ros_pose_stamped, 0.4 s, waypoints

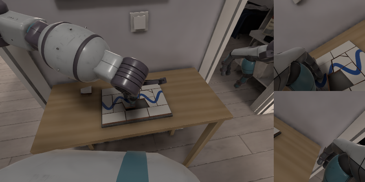R 613 -576 146, 1 0 -100, 98 21 0, 56, tips 21 20 153, 30 96 155, 6 96 155. L 557 -159 62, 0 1 -100, -95 -30 0, 31, tips 21 -33 153, 30 -82 154, 6 -86 154. Camera 153 -208 525, 70 4 -71, 4 -100 -1
right_pose: {position: {x: 0.6134, y: -0.5763, z: 0.1460}, orientation: {x: 0.627, y: 0.779, z: 0.001, w: 0.003}}
right_gripper: {position: 0.0561}
right_thumb: {thumb_x: 0.0213, thumb_y: 0.0197, thumb_z: 0.1532}
right_index: {index_x: 0.0296, index_y: 0.0960, index_z: 0.1549}
right_middle: {middle_x: 0.0057, middle_y: 0.0963, middle_z: 0.1547}
left_pose: {position: {x: 0.5571, y: -0.1587, z: 0.0616}, orientation: {x: -0.807, y: 0.591, z: 0.004, w: 0.003}}
left_gripper: {position: 0.0306}
left_thumb: {thumb_x: 0.0212, thumb_y: -0.0330, thumb_z: 0.1526}
left_index: {index_x: 0.0298, index_y: -0.0818, index_z: 0.1537}
left_middle: {middle_x: 0.0056, middle_y: -0.0862, middle_z: 0.1544}

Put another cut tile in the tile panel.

right_pose: {position: {x: 0.6138, y: -0.5751, z: 0.1477}, orientation: {x: 0.628, y: 0.779, z: 0.001, w: 0.004}}
right_gripper: {position: 0.0563}
right_thumb: {thumb_x: 0.0214, thumb_y: 0.0195, thumb_z: 0.1532}
right_index: {index_x: 0.0296, index_y: 0.0962, index_z: 0.1549}
right_middle: {middle_x: 0.0057, middle_y: 0.0964, middle_z: 0.1547}
left_pose: {position: {x: 0.5566, y: -0.1630, z: 0.0555}, orientation: {x: -0.806, y: 0.591, z: 0.001, w: 0.001}}
left_gripper: {position: 0.0161}
left_thumb: {thumb_x: 0.0226, thumb_y: -0.0432, thumb_z: 0.1504}
left_index: {index_x: 0.0297, index_y: -0.0762, index_z: 0.1522}
left_middle: {middle_x: 0.0056, middle_y: -0.0824, middle_z: 0.1533}
